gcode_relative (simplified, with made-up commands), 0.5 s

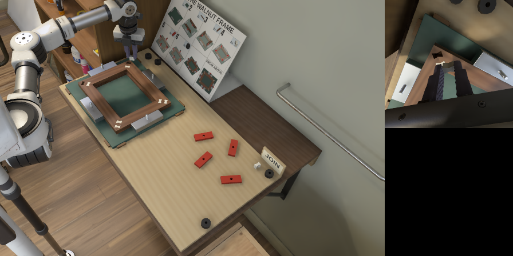R 731 362 105, 0 -1 -100, 71 -71 1, 18. Base. Camera 260 -658 1028, 39 49 -78, 82 -58 5

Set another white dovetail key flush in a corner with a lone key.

G91 G1 X-4.8 Y15.5 Z-31.3 A-0.4 B0.3 C1.3 S10.0
